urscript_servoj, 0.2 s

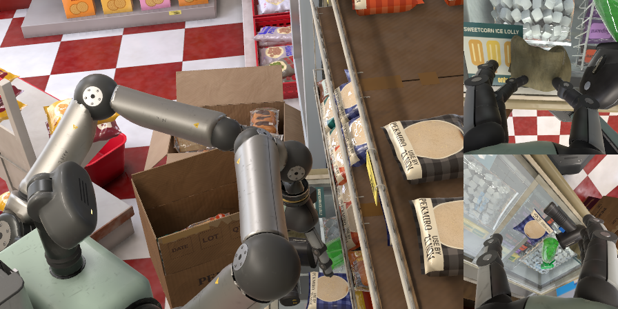R joints -14 142 46 113 -83 54 56, 411 -262 994, 0 0 -100, 0 100 0, 126, tips 0 -75 145, 23 74 147, 0 74 147, -23 74 147. L joints 135 1 -125 89 -42 35 -133, 574 -76 862, 18 -20 -96, -76 -65 -1, 39, tips 0 28 145, 23 -74 147, 0 -28 147, -23 -104 128. Torso joints 478. Camera -379 -1018 2109, 52 60 -61, 69 -71 -11
servoj([-0.2455, 2.4863, 0.8056, 1.9785, -1.4535, 0.9404, 0.9715]) # right
rq_move(0) # right
set_thumb([0.000, -0.075, 0.145]) # right
set_index([0.023, 0.074, 0.147]) # right
set_middle([0.000, 0.074, 0.147]) # right
set_ring([-0.023, 0.074, 0.147]) # right
servoj([2.3530, 0.0189, -2.1876, 1.5457, -0.7346, 0.6027, -2.3233]) # left
rq_move(177) # left
set_thumb([0.000, 0.028, 0.145]) # left
set_index([0.023, -0.074, 0.147]) # left
set_middle([0.000, -0.028, 0.147]) # left
set_ring([-0.023, -0.104, 0.128]) # left
set_torso([0.478])

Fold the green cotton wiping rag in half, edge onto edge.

servoj([2.3547, 0.0264, -2.1860, 1.5568, -0.7319, 0.5910, -2.3212]) # left
rq_move(181) # left
set_thumb([0.000, 0.027, 0.145]) # left
set_middle([0.000, -0.027, 0.147]) # left
